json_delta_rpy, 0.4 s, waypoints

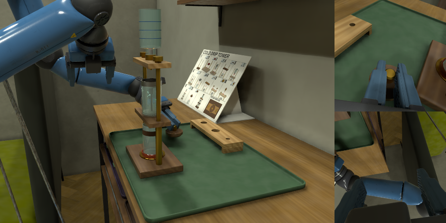R 271 -54 254, -1 69 -72, -100 -1 0, 80. L 531 36 69, 34 -84 -43, -93 -37 0, 16. Base. Camera 213 -787 378, 32 90 -29, 94 -34 0

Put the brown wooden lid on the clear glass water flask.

{"right": {"position": {"x": -0.2, "y": -0.1, "z": 0.1}}, "left": {"position": {"x": -4.4, "y": -8.6, "z": 85.6}, "rotation": {"roll": -0.3, "pitch": -0.2, "yaw": -5.1}, "grip": 0.00}, "base": {"forward": 0.1, "left": 0.1, "turn_left": 0.0}}
